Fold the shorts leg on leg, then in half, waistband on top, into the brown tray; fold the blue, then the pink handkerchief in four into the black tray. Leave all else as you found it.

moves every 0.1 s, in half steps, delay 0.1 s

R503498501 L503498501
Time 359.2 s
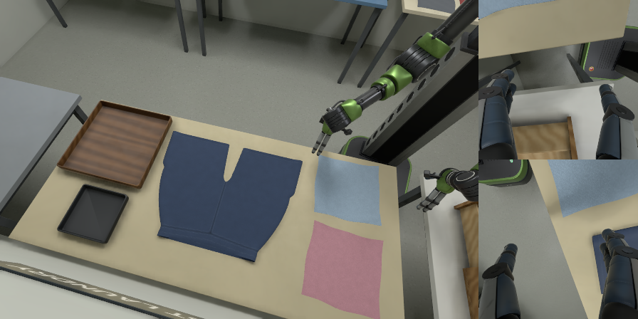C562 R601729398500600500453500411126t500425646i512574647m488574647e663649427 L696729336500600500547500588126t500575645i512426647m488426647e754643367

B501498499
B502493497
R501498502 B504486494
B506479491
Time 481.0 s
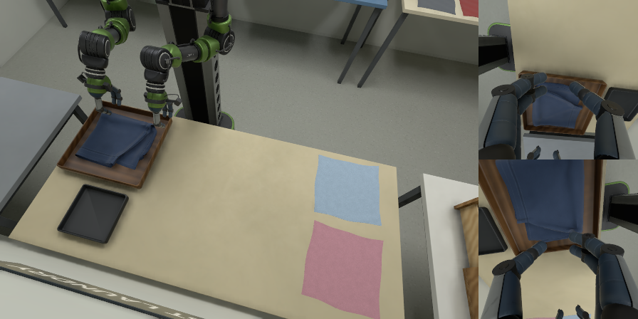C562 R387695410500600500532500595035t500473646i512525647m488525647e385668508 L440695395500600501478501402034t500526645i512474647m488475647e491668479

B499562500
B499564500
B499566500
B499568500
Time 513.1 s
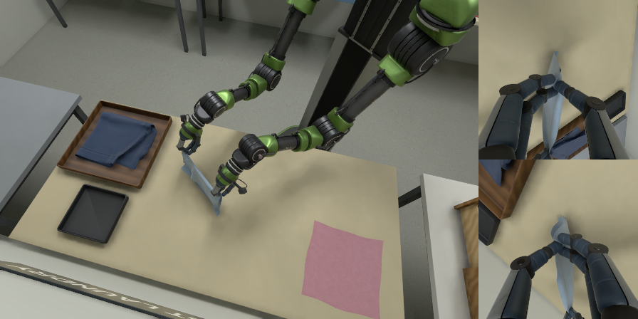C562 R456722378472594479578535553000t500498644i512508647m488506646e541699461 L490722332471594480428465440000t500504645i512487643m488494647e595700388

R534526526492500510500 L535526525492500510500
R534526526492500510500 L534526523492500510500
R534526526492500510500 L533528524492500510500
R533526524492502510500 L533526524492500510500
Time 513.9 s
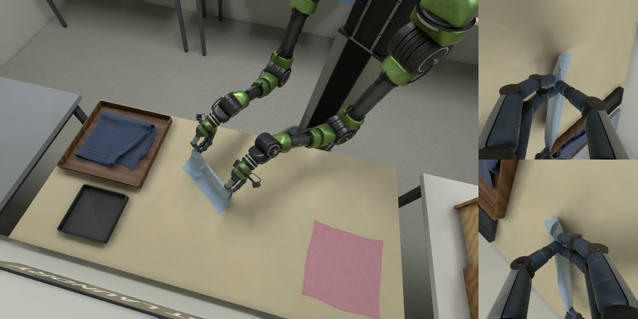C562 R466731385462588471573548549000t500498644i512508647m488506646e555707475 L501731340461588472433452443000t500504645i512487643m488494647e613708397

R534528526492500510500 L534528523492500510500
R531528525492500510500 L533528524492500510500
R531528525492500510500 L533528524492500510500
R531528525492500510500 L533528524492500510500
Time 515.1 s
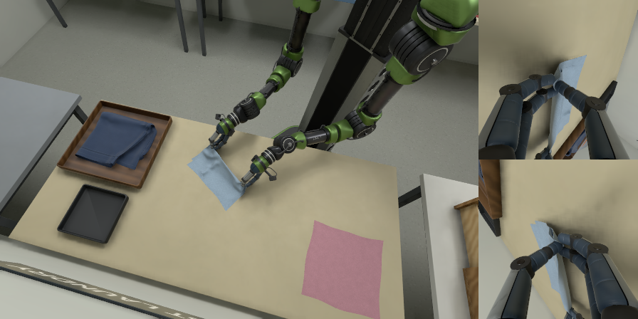C562 R481744396448576461564565542000t500498644i512508647m488506646e572711495 L515744351448576462442435450000t500503645i512487643m488494647e637711406

R509506506
hold
hold
hold
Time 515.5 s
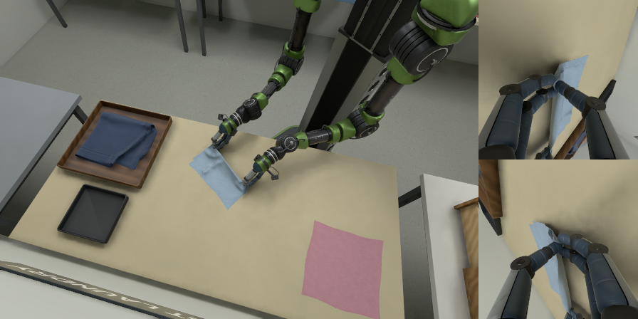C562 R483746397447574459562567541000t500498643i512508647m488506646e573711497 L517746352446574461443433452000t500503645i512487643m488494647e640711407

hold
R502498503t500520488i500481490m500482491 L503496501t500477486i500509497m500521489
R503496505t500504496i500494496m500496496 L507494503t500494494i500502500m500506495
R506494506t500485501i500509499m500511500 L508492504t500513500i500493503m500489499
R507492507t500480502i500515500m500516501 L508492504t500519501i500490503m500485500
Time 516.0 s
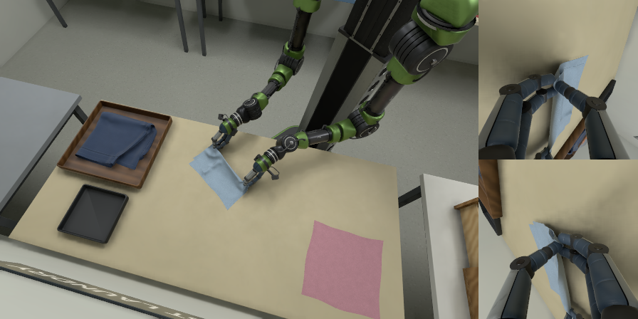C562 R483746398447574459562567541000t500497643i512509646m488507646e573711498 L517745352446574460443433452000t500505644i512486644m488493646e640711407

R507492507t500477503i500516501m500518501 L506492506t500522502i500491502m500482501
R509492506t500488502i500509501m500510501 L507492507t500512501m500490500
R509492506502500499500t500496500m500503500 L509492506502500499500t500504500i500498500m500496500
R509490506 L509492506
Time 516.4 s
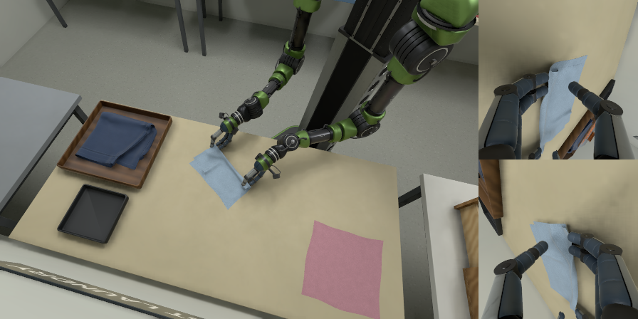C562 R484745399446574460562567541031t500475646i512523647m488524647e574711499 L518744353446574460444433452031t500525645i512477647m488477646e641711407

R509490506502500496500 L509490506502500496500t500499500
R511490505502500496500 L510490508
R511492505502500496500 L510490508502500496500
R510490508504500495500 L510490508504500495500
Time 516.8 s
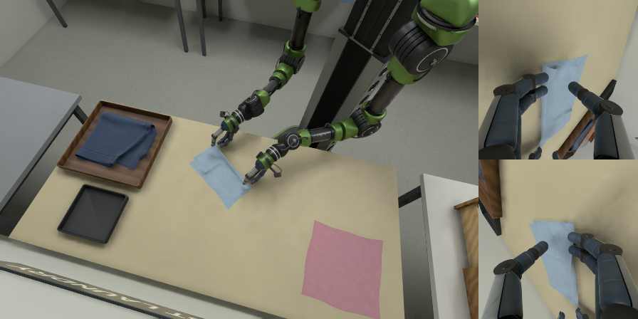C562 R485743400448576461563565541031t500476645i512523647m488523647e575711500 L520743354447576461442435451030t500524645i512477646m488477647e642711408

R509488506504500495500 L509488506504500495500
R506486506506500494500 L508488504506500494500
R505484504508500490500 L505484504506498491500
R504478502508500487500 L501478502508500487500
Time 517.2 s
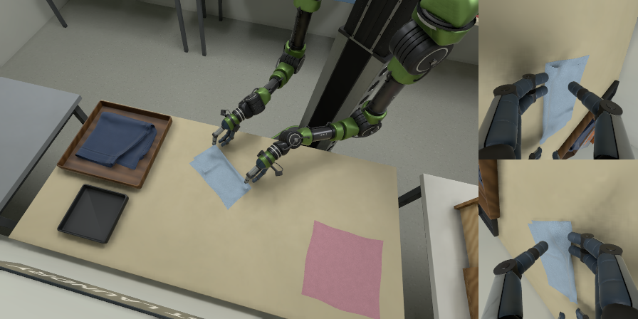C562 R486742401450578463565562543031t500476645i512523647m488523647e575711500 L521742355450578463441438449030t500524645i512477646m488477647e643711408

R501476502511500483500 L500474500512500485500
R500474500512500482500 L500472500514500481500
R498472497514500481500 L499474498514500481500
R497474495514500481500 L496474498514500481500
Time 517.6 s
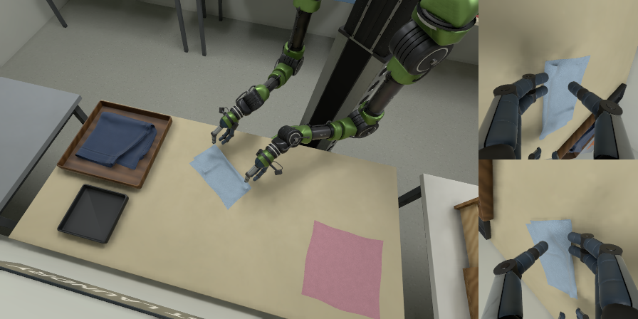C562 R486738401457584468571554546031t500476645i512523647m488523647e573711497 L521738355457584468436446445030t500524645i512477646m488477647e640711407

R493474493514500481500 L491476494512500482500
R492478491513498484500 L488476493513500484500
R493482493509498489500 L491482494509500489500
L496490498
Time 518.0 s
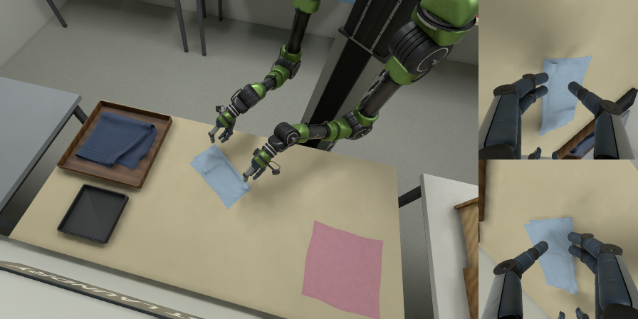C562 R485735400466590474575543550031t500476645i512523647m488523647e569711491 L520734354465590475431457441030t500524645i512477646m488477647e632711405

hold
hold
hold
hold
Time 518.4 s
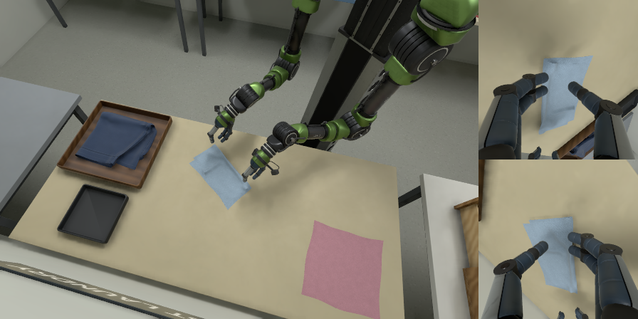C562 R485734399467591476576541551031t500476645i512523647m488523647e567711489 L519734354467591476430459441030t500524645i512477646m488477647e630711404

R495498496 L495500496
R487498492 L486498493501500497500
R472498480502498499500 L470498484
R456500466503496498500 L452498474502502496500
